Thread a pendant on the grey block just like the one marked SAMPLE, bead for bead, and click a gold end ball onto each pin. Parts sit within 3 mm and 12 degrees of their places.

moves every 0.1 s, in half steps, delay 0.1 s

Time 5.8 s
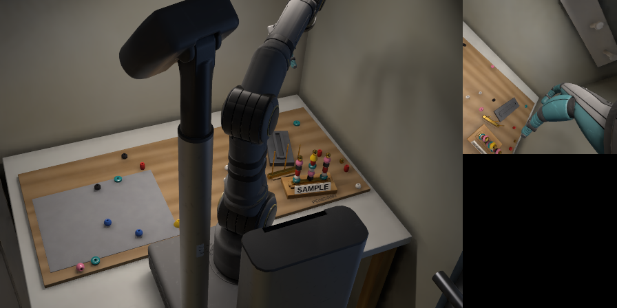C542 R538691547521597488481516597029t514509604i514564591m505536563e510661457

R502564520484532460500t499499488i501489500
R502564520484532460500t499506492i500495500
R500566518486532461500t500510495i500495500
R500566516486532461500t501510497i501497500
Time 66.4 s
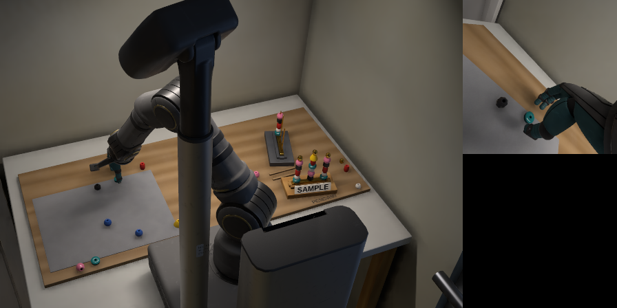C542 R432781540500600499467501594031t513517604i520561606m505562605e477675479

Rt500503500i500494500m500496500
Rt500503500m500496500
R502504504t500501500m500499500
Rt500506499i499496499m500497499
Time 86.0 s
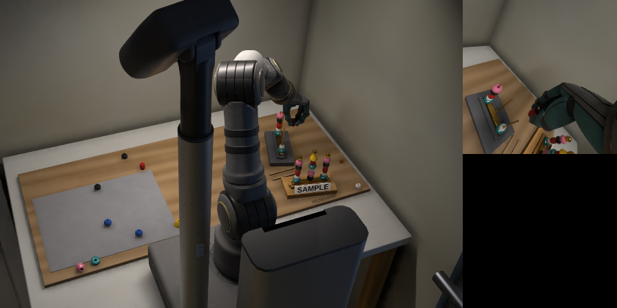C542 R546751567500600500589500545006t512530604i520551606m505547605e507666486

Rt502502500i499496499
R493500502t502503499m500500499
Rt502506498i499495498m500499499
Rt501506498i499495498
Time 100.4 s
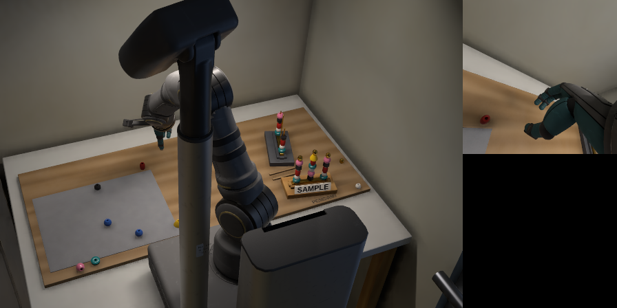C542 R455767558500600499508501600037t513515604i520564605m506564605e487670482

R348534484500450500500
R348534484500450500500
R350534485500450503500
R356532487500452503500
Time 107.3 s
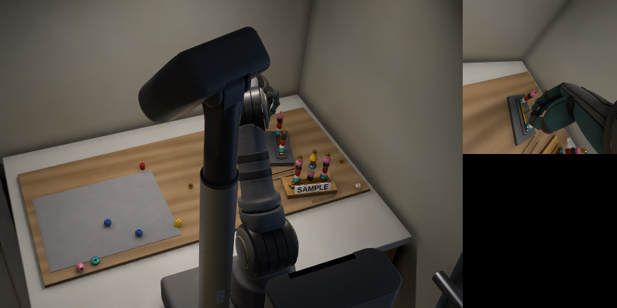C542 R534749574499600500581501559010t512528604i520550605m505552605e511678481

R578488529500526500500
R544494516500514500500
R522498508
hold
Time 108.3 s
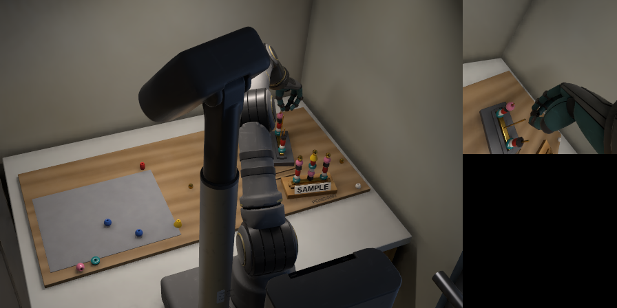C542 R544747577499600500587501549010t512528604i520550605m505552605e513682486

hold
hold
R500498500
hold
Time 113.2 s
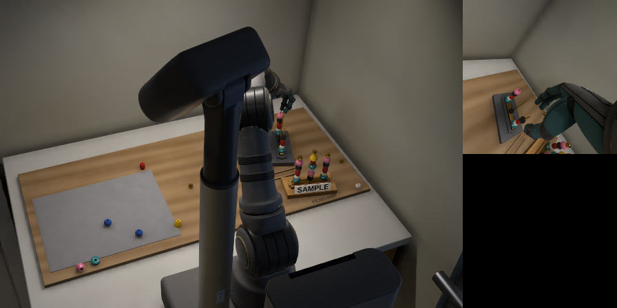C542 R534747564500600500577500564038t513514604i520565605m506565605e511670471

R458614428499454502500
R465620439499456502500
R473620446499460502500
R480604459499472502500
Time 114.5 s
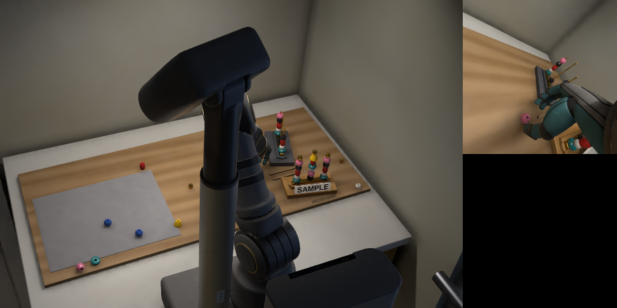C542 R526777548500600500551500586038t513514604i520565605m506565605e502674472

R496548499t500512500i500489500m500488500
R497536500t500503500i500497500m500498500
Rt500504499i499499499m500498499
Rt500499500i500498500m500498500
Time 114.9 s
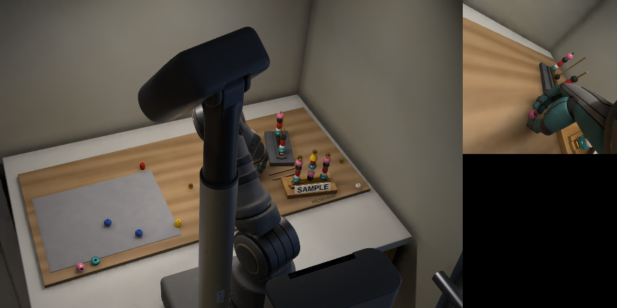C542 R525783548500600500551500586019t513524604i520556605m506555605e496678475

Rt500502500i500496500m500496500
Rt500502501i500497501
Ri500497500
R502496501t500501500i500499500
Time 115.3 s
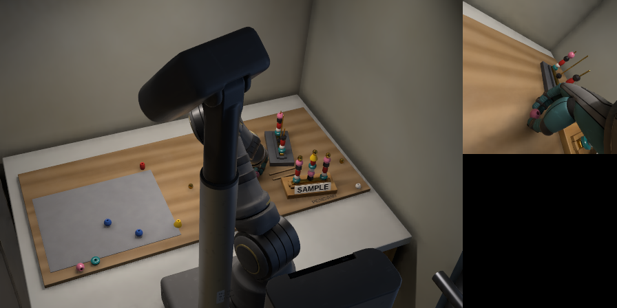C542 R525784548500600500551500586015t513525604i520553605m506552605e496679475

R502478501t500506498i500498499m499497499
R505452504t500508497i499497498m499496498
R513418516500508500500i499497499e581446472
R521390531500520500500t501508498i499495499m500495499e592446468
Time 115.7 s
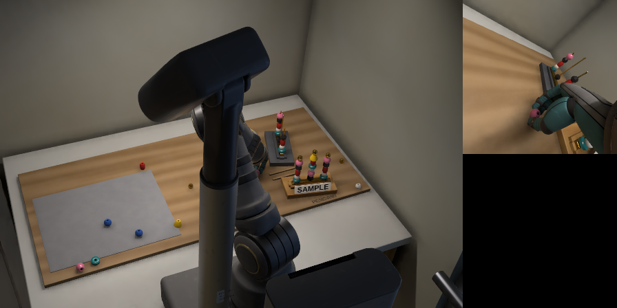C542 R525780548500600500552500586013t513526604i520552605m505551604e501675473

R533372551500532500500
R542364565500542500500
R552368575499550502500t500508498
R557380585499552502500
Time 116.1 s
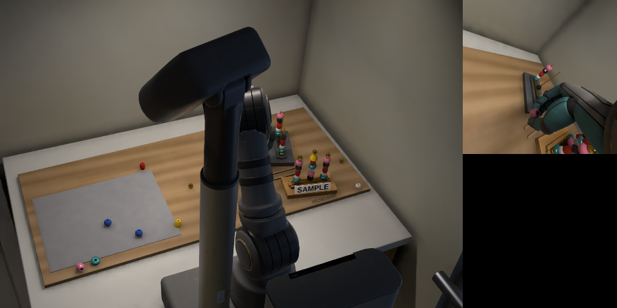C542 R530762556500600500565500576012t513526604i520552605m505550605e512670470

R561404596499552502500
R561432601500548500500
R551466588500538500500
R537492565500524500500t500509497m500496498
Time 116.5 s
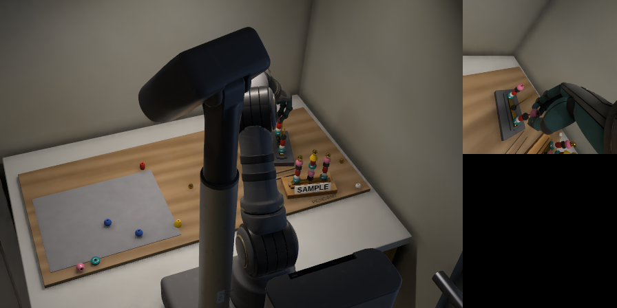C542 R539747570499600499583501556012t513526604i520552605m505550605e513677481

R520504538i499495498
hold
hold
Rt501511497i499495499m500495498
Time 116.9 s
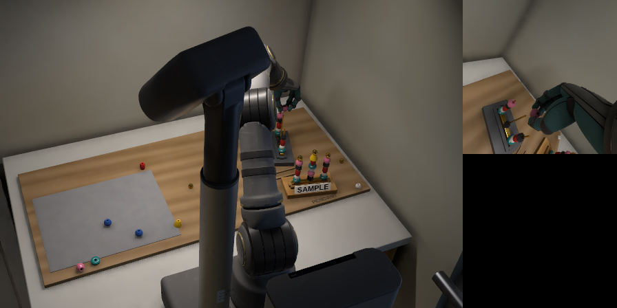C542 R543747576499600499587501549012t513526604i520551605m505550605e514681485

Rt501512497i499494499
hold
R500502500t500509497i499495498m500496498
R493510502497502503500t500508498m500497499
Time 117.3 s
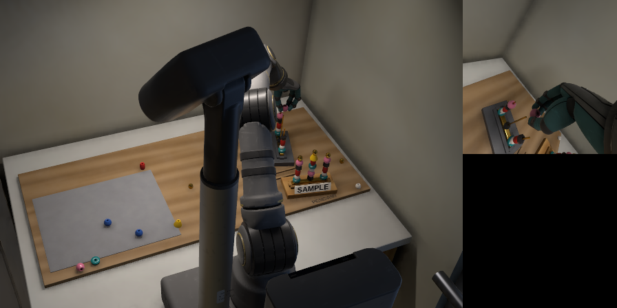C542 R543747577499600500587501549011t513527604i520551605m505550605e514681485

R488518505495502506500t500506498i500497499
R490520505m500498499
R499518504496500505500t501507498m500497499
R506514502t500506499m500498499
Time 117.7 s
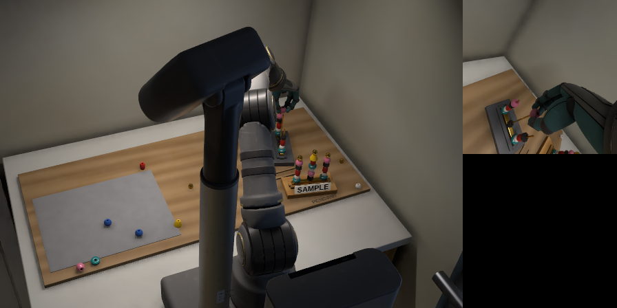C542 R541750577497600498587504549012t513526604i520552605m505551605e514683487

R509512502
R507512501
R504512501
R503522500t501505498i499497499
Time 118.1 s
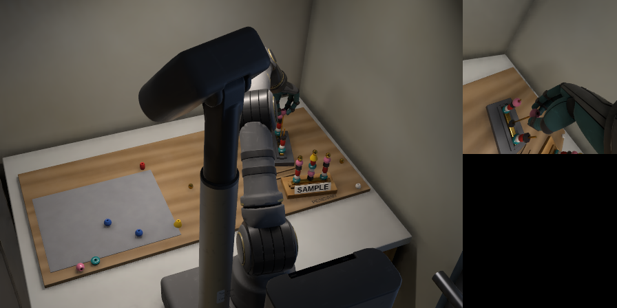C542 R542752577496600497587505549012t512526604i520552605m506551605e515684488

R500532500i499498499
R500544500t501504499m500498500
R500552500t501505498i499497499m500498499
R502558501t501508498i499496499m500497499
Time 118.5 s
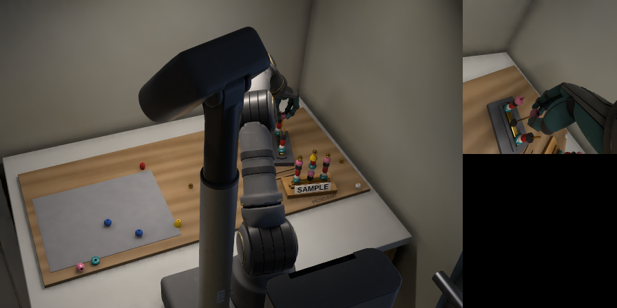C542 R542756577496600497587505549013t513526604i520552605m506551605e514685489

R502560501
R500556500m500497499
R498548499t500508498i500495499
R497530500
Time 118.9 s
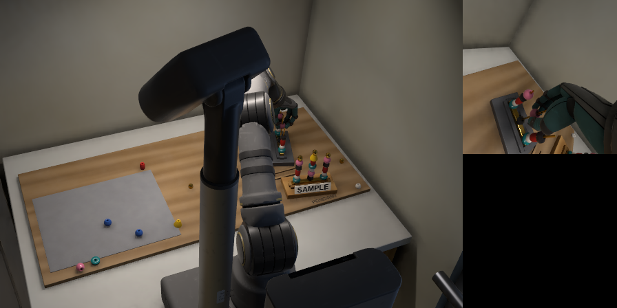C542 R542765577496600497587505549012t513526604i520552605m506551605e513689491

hold
R500506500
Rt501507499i499497499
Rt501506499
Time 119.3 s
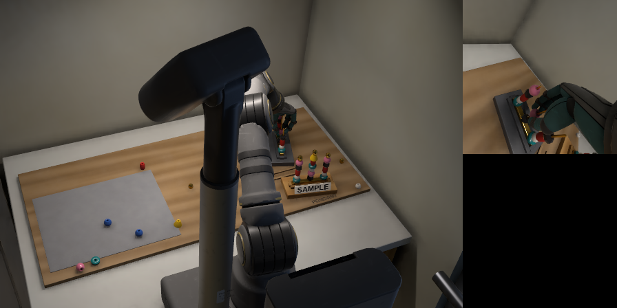C542 R542768577496600497587505549012t512526604i520551605m506551605e513689492

hold
Rt501504499i499498499m500498499
R499496502t500502500i500499500m500499500
R499492502t500499500i500501500m500501500
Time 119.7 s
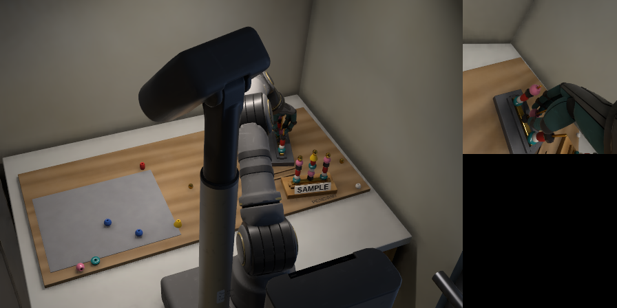C542 R542768577496600497587505549013t513526604i520552605m506551605e513689492

R499472502m500502500
R499448502t500498500i500502500m500502500
R502416501t500498500i500503500m500503500
R503394500t500495500i500506500m500507500
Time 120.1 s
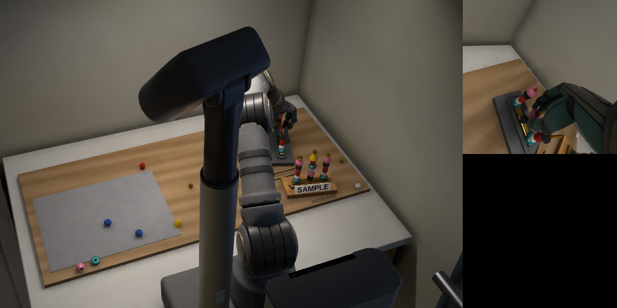C542 R542764577496600497587505549017t513524605i520553605m506553605e513687490

R512386495500498500500t500491500i500510500m500511500
R523394485500494500500i500508500m500509500
R552422466500484500500
R582452443501472498500
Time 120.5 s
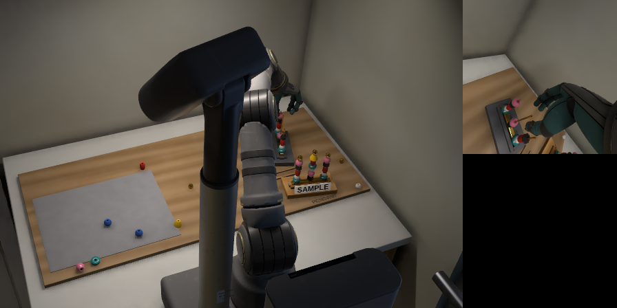C542 R544748576496600497586505550034t513516605i520563605m506563605e516681485

R607476426501462498500
R620490413501456498500
R627502408501454498500
R630516405501454498500
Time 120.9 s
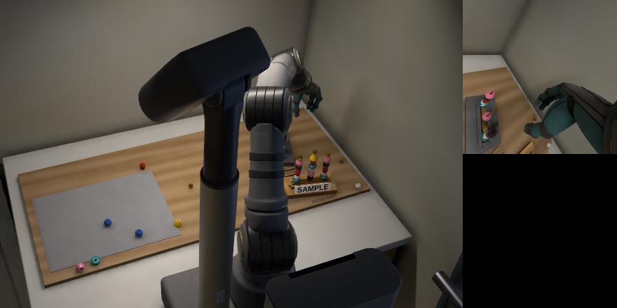C542 R560744566497600497575504566036t513515605i520564605m506564605e524671474

R627540411503454500500
R619564418504454498500
R605592429504452498500
R590612437503452497500
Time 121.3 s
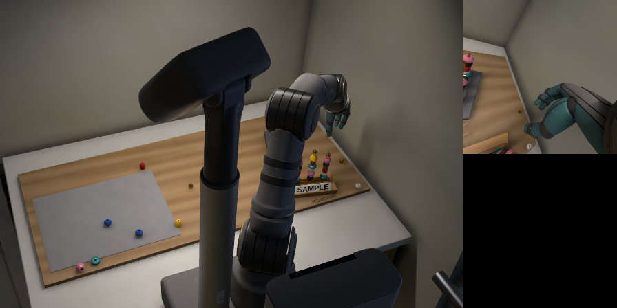C542 R578750552498600498557503582036t513515605i520564605m506564605e536669467

R579626444503454497500
R571626450503456497500
R558610460504464498500
R542584472504474498500
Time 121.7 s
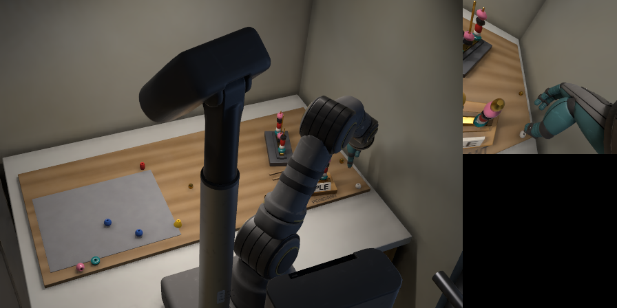C542 R590769543499600498535502594036t513515605i520564605m506564605e555675464

R524552484503484500500
hold
hold
hold
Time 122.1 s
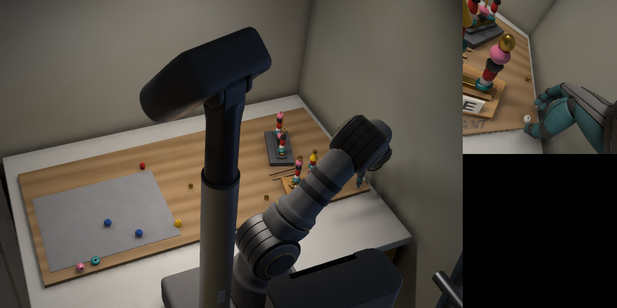C542 R594777541500600499526501596036t513515605i520564605m506564605e563680461

hold
hold
R502524501t500507500i500494500m500494500
R503544503t500512500i500488500m500489500
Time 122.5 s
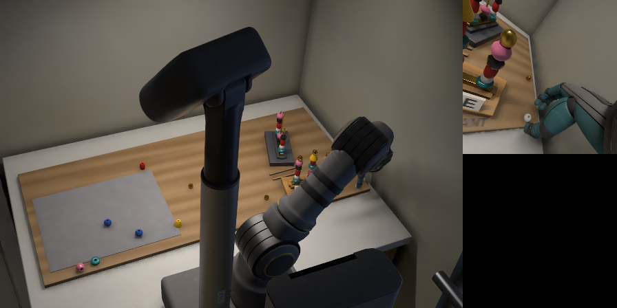C542 R595778541500600500526500597034t513516605i520563605m506563605e564680461

R504548501t500513500i500488500m500488500
R504534501t500503499i500498499m500499499
Rt501507498i499496499m499497499
Rt500504500i500496500m500496500
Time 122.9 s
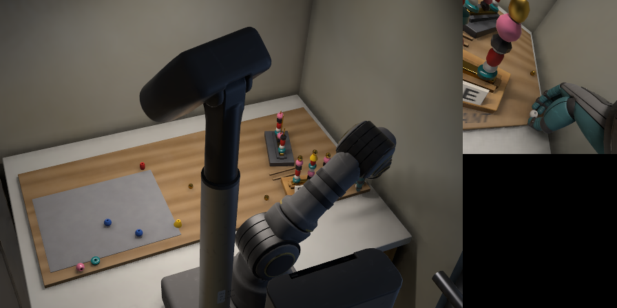C542 R595784541500600499526501597015t513526604i520553605m506555605e567684463

R499502502t500503500i500497500m500497500
Rt500506498i499496499m500496499
Rt501511496i499495498m499495498
R499498502
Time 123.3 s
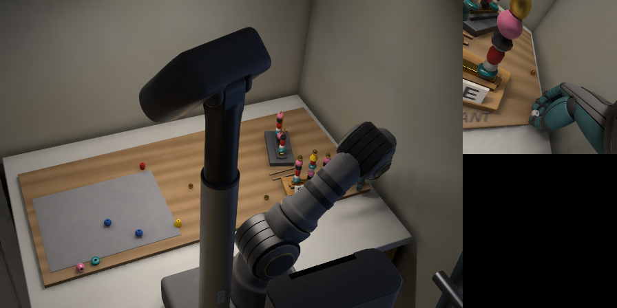C542 R595784541500600500526501597008t513530603i520550605m505551605e567684463

R499478502t501510497i499494498m500495498
R495452503500502500500
R480418514500510500500
R461398525500520500500t501510497m500495498
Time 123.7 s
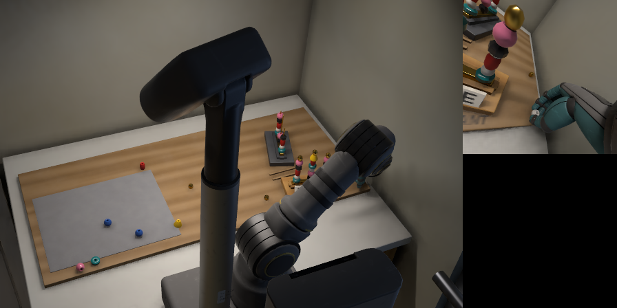C542 R595779541500600499527501596006t513531603i520550605m505550605e564681462

R437388544500534500500
R418390559500542500500e353442541
R401398574500548500500e348460544
R389410582500552500500e355478542
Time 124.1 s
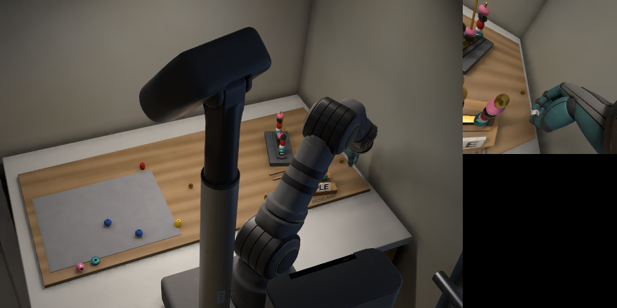C542 R584763549499600499545501589006t513531604i520550605m505550605e543671468

R380426587500554500500
R374438590501554498500
R370446592503554497500
R367450592501554496500
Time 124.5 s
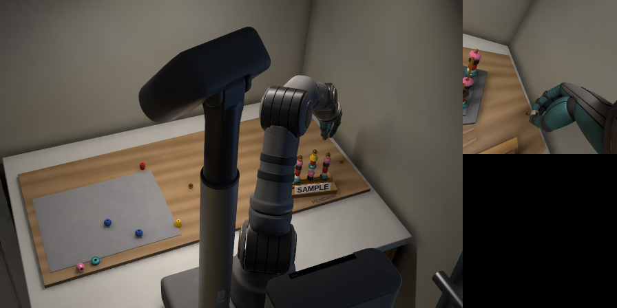C542 R566753562498600499568502574006t513531604i520550605m505550604e524672475

R370452589501552496500
R378458583501548498500
R403474562501536498500
R431494541500524500500
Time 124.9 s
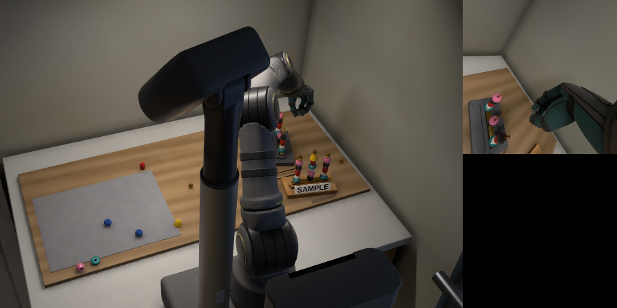C542 R548747575499600500584501554006t513531604i520550605m505550604e512680484

R461504522500514500500
hold
R493502505
hold
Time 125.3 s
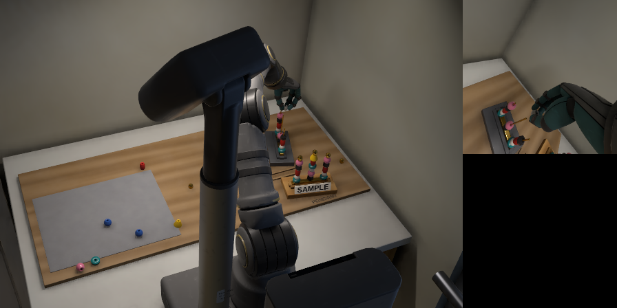C542 R543747577499600500587501549006t513531604i520550605m505550604e510683486

hold
hold
R496512499501500498500
R490522497504500498500
R493526496
